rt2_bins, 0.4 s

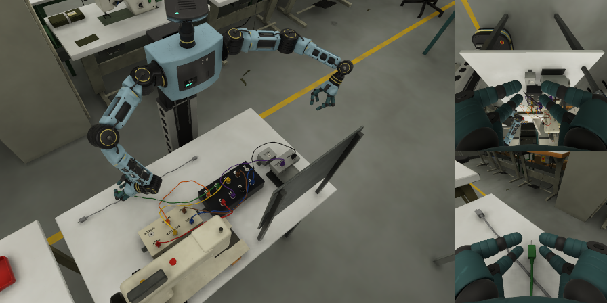R 201 -529 55, -62 -60 -50, -70 72 0, 20, tips 19 -19 109, 19 18 108, -19 21 131, -19 -21 131. L 479 487 254, 0 -50 -87, 100 -1 1, 24, tips 19 20 109, 19 -20 109, -19 -21 131, -19 21 131. Base. Camera 954 -541 1306, -41 38 -83, 61 79 6

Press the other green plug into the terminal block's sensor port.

0 127 128 124 128 128 128 208 128 128 128 128 128 128 128 128 128 128 128 128 128 128 128 128 128 128 202 128 128 128 128 128 128 128 128 128 128 128 128 128 128 128
